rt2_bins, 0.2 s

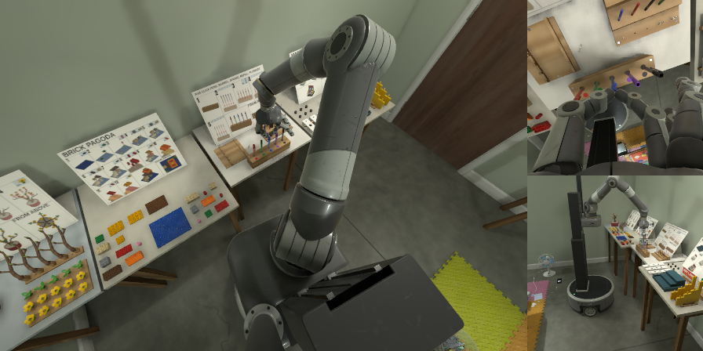R 598 -179 950, 5 -9 -100, -21 -97 7, 0, tips 0 -13 176, 30 106 171, 0 10 178, -30 105 171. Base. Head -25 60. Camera 0 128 1701, 45 -21 -87, -42 -91 0

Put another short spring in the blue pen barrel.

0 128 128 126 128 128 128 255 128 128 128 128 128 128 128 128 128 128 128 128 128 128 128 128 128
